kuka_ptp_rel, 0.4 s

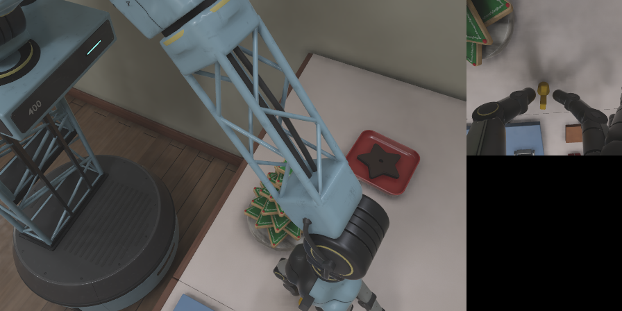R joints 11 50 -1 87 1 43 0, 800 -151 47, 0 0 -100, 98 -21 0, 29, tips 0 -27 176, 30 125 157, 0 25 178, -30 124 157. Torso joints 505. Camera 746 -380 759, -23 54 -81, 92 39 0

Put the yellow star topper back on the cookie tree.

GRIP(19.4)
SET_thumb({thumb_x 0.0, thumb_y 4.5, thumb_z -0.1})
SET_middle({middle_x 0.0, middle_y -4.6, middle_z -0.4})
